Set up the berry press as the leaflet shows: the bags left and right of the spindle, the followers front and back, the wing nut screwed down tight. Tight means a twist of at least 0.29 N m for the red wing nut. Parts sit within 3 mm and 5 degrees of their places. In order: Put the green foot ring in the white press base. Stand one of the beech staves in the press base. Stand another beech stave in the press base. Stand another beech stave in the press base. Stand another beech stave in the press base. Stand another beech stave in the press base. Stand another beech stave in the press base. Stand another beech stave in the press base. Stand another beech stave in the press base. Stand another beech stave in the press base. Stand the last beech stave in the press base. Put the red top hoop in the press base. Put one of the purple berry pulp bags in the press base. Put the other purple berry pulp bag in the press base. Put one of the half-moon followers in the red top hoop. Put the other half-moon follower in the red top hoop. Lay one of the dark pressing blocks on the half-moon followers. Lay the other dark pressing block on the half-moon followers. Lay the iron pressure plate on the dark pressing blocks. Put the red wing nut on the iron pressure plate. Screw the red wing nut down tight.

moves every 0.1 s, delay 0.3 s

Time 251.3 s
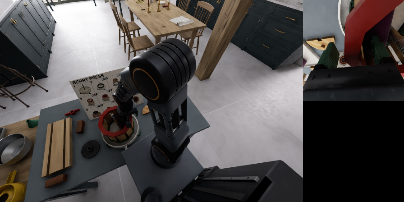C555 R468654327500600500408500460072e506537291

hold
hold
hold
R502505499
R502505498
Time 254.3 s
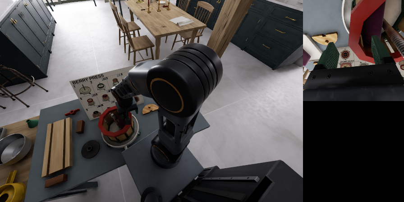C555 R469643326500600500408500460072e514535283

R500490501
R501480503
R504474511
R508475521
R514490533
R520507542
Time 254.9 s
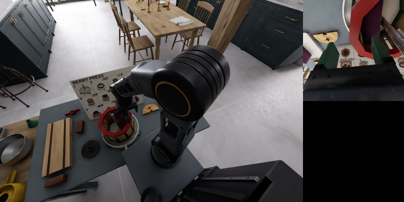C555 R470638327500600500408500460072e517535281

R523517546
R525520545
R528521543
R531521542
R533520540
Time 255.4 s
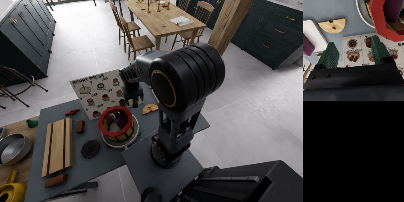C555 R478636345500600499408499460072e514535287

R536520538
R539520535
R541519532
R542519529
R543520526
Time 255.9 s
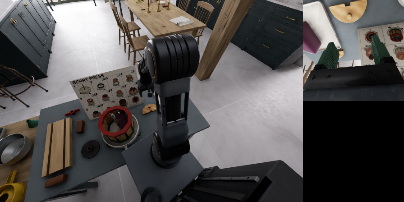C555 R495646367499600499408499460072e512540306

R545520522
R547520519
R547519515
R544517512
R535513508
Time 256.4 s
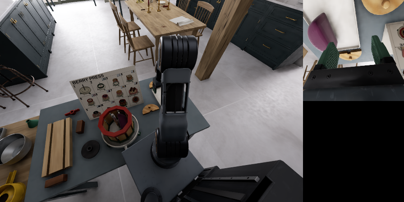C555 R519657382499600499408499460072e519548322

R526511505
R516507503
R509504502
R504502501
hold
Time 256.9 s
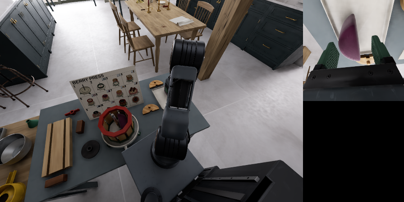C555 R540665388499600500408499460072e529555330

hold
hold
R500501500
R501503501500501500500
R501504501
R500505501
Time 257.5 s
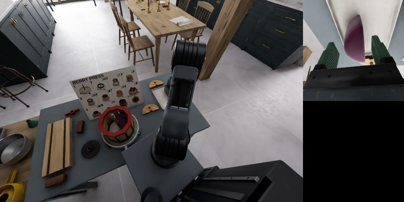C555 R543666389500600500408500460072e530556330

R500505501
R500505501
R500505500
R500505500
R500505500
